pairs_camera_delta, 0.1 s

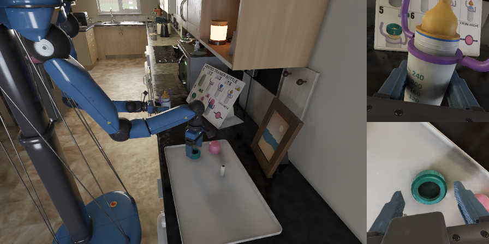R 53 132 994, -1 85 53, 54 -44 71, 84. L -110 -102 1329, 97 -3 23, 21 52 -83, 60. Base. Camera 682, 1 -85 -53

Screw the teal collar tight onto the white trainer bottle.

R: position x=+0 y=+12 z=+8 rotation rx=+0.1 ry=+0.1 rz=-0.1 grip=-12 | L: position x=+0 y=+0 z=+0 grip=-9 | base forward=+0 left=+0 turn_left=+0.0
